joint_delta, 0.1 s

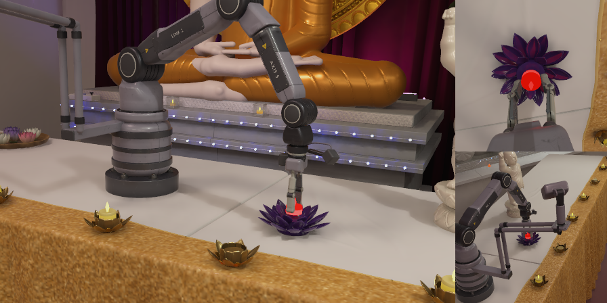R joints 12 61 90 0 30 -12, 484 -100 63, 0 0 -100, 0 -100 0, 35. Camera 824 -1109 396, -44 87 -21, 89 45 3

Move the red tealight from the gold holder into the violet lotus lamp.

R500509496500495500495
